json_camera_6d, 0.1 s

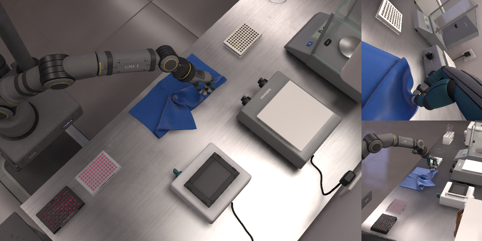R 74 -98 1485, 6 57 82, 99 -13 2, 0, tips 13 32 105, 18 44 106, 4 44 105. Camera 2295, 1 -39 -92
{"arm": {"position": [0.074, -0.098, 1.485], "rotation": [-0.117, -0.810, 0.574, 0.991, -0.132, 0.016], "gripper": 0.000, "thumb": [0.013, 0.032, 0.105], "index": [0.018, 0.044, 0.106], "middle": [0.004, 0.044, 0.105]}}

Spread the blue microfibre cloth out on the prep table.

{"arm": {"position": [0.071, -0.101, 1.484], "rotation": [-0.134, -0.792, 0.596, 0.989, -0.147, 0.027], "gripper": 0.000, "thumb": [0.015, 0.055, 0.095], "index": [0.016, 0.029, 0.099], "middle": [0.004, 0.038, 0.102]}}
